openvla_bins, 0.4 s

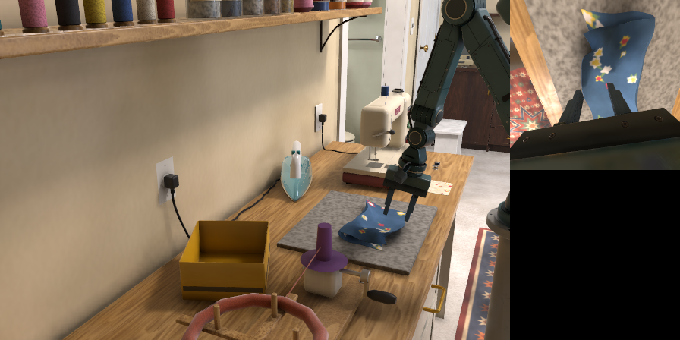R 380 115 1314, -16 91 39, -92 -28 28, 45. Camera 608, -3 -95 -32

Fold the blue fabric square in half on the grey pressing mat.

122 120 121 128 82 107 114
